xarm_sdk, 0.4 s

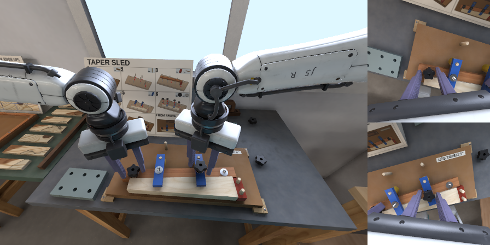R 364 -38 85, 0 0 -100, -42 -91 0, 43. L 354 158 66, 0 0 -100, 37 -93 0, 43. Base. Camera 153 3 440, 74 3 -67, 3 -100 0
right.set_servo_cartesian([363.6, -37.5, 84.8, -179.8, -0.1, -24.6])
right.set_gripper_position(288)
left.set_servo_cartesian([353.6, 158.1, 65.6, 179.9, -0.2, 22.0])
left.set_gripper_position(288)
base.move(0.0, 0.0, 0.0)

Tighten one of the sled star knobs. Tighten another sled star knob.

right.set_servo_cartesian([363.4, -37.6, 83.9, -179.8, -0.1, -2.7])
right.set_gripper_position(202)
left.set_servo_cartesian([353.5, 157.8, 65.9, 179.9, -0.2, 44.2])
left.set_gripper_position(223)
